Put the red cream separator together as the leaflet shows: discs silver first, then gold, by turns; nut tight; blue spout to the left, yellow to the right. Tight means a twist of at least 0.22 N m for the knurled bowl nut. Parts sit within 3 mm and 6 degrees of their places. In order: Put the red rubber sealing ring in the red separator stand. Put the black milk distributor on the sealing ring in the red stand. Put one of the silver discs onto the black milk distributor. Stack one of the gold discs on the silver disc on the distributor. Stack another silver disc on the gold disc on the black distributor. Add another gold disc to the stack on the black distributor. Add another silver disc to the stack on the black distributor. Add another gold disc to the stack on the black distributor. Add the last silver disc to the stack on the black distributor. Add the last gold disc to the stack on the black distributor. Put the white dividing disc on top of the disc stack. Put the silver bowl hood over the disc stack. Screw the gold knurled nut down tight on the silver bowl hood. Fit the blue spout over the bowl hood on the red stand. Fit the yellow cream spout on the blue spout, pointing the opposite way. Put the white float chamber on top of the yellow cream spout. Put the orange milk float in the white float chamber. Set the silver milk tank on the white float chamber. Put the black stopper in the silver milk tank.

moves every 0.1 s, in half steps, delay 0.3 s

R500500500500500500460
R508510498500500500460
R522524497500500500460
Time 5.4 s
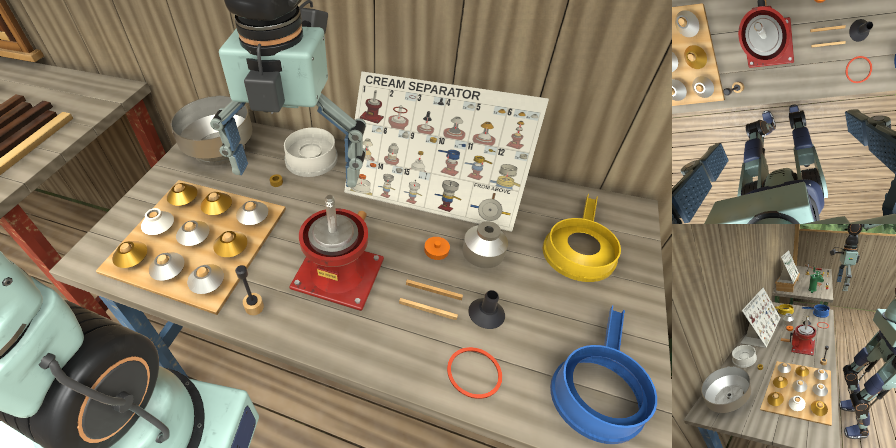C547 R480595363500600500598500478138e436499291

R541544493500500500460
R560564484500500500460
R569574480500500500460
R573576477500500500460
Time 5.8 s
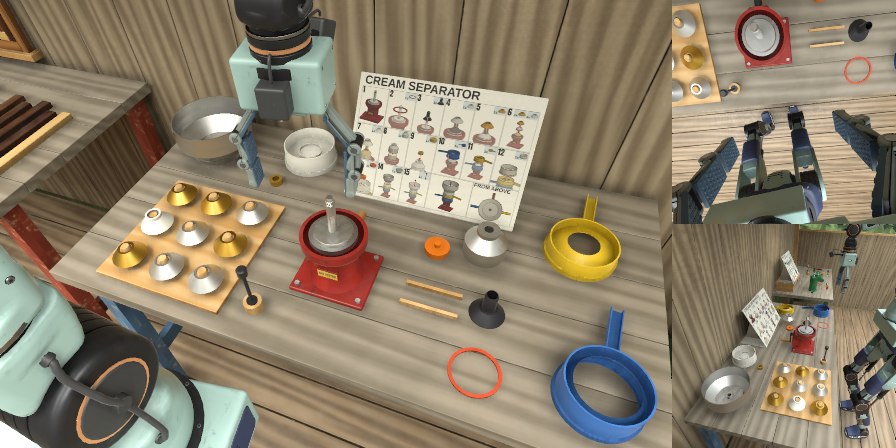C547 R483599362500600500598500478109e437498293

R567576481502500498460
R562576486502500498463
R562578486
R568578485
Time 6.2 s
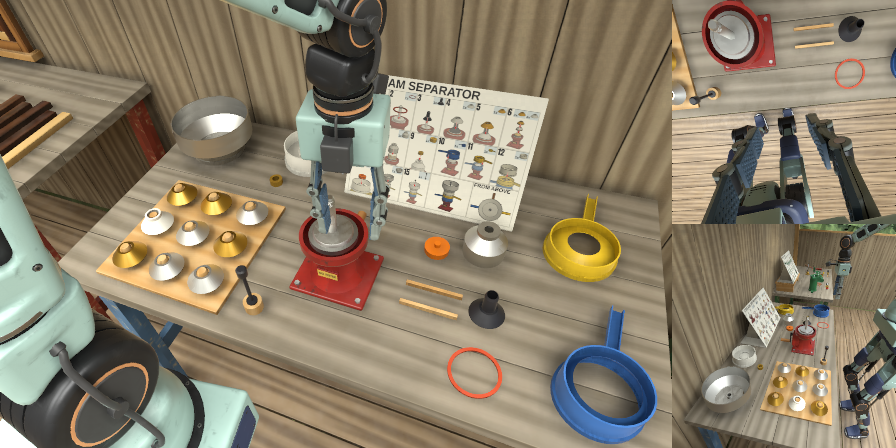C547 R498615358499600500598501478051e444499304

R570580482
R567582481
R567582481
R565580481
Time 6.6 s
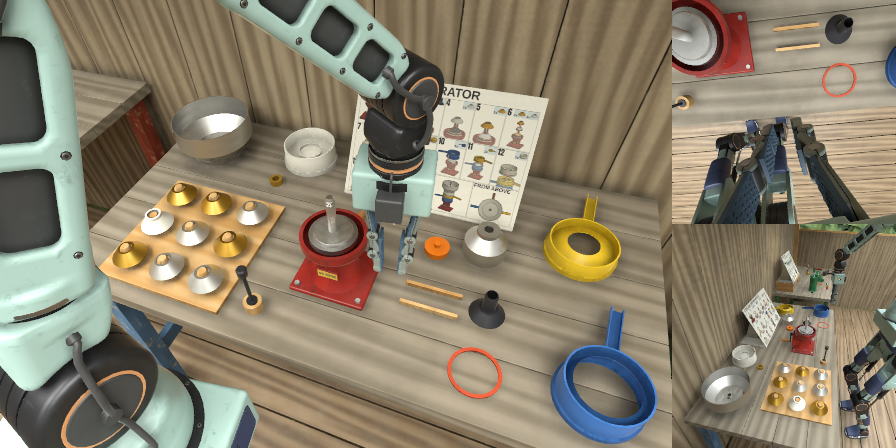C547 R513632355499600500598501478021e456504317

R564576486
R569578487
R571576488
R566574485
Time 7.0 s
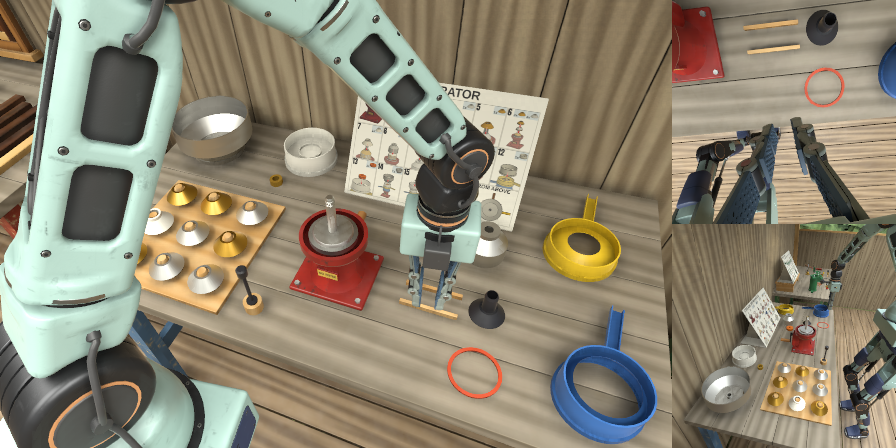C547 R527650350499600500598501478021e472513327

R564574482
R564574482
R564572484
R566570485
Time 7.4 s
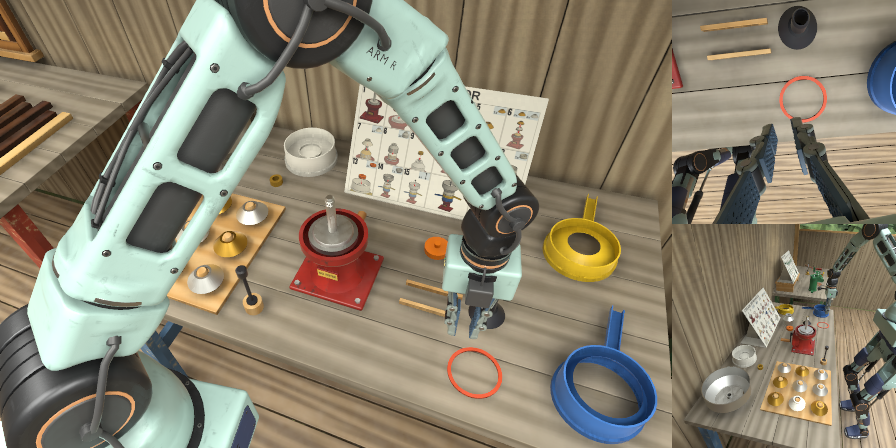C547 R542667347499600500598501478021e489526331

R557560489
R541544491
R523524495
R510510498
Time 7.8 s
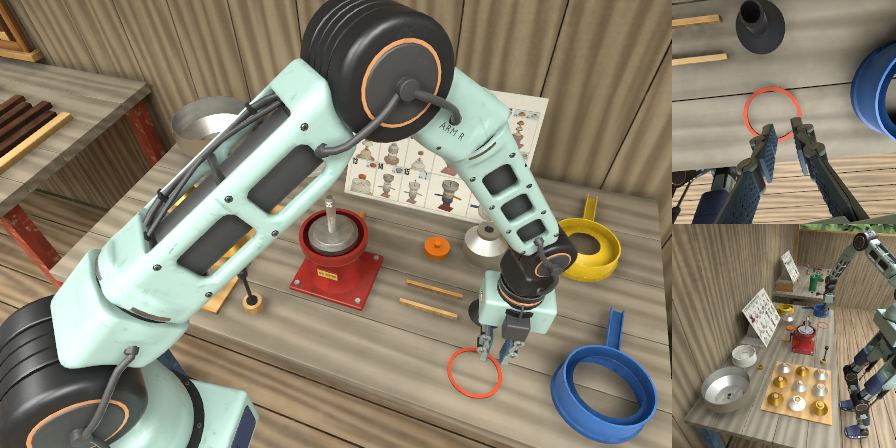C547 R557683343499600500598501478021e504541331

hold
hold
R500500500
R500512500
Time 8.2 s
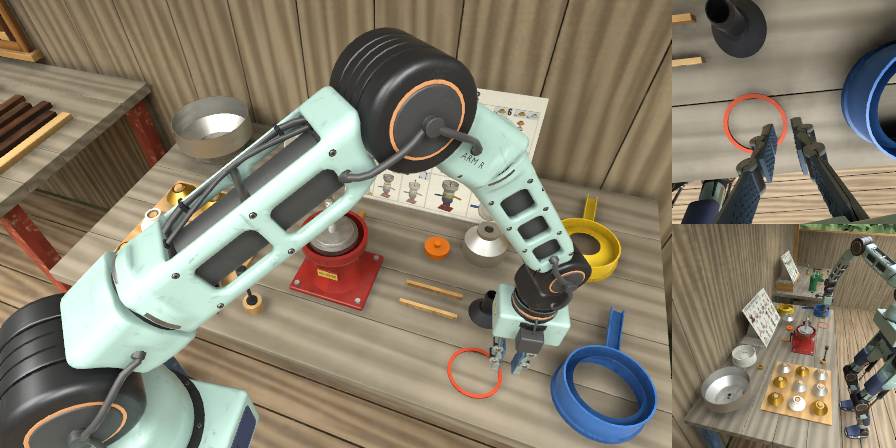C547 R561688342500600500598500478021e509548330

R500528500
R500538502
R501540504500500498500
R500534502
